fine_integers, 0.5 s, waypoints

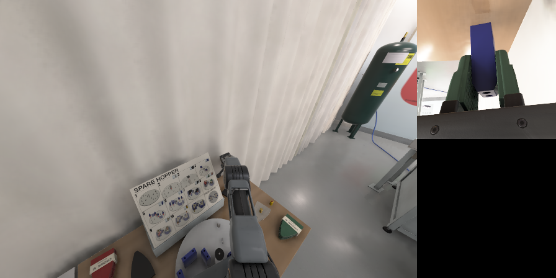R 656 -311 873, 20 -36 -91, 88 48 0, 22. Base. Camera 23 132 1643, 78 -33 -54, -39 -92 0
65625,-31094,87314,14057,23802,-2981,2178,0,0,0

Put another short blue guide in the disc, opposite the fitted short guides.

46511,-29528,92907,20811,19188,-4401,1178,6,0,-3
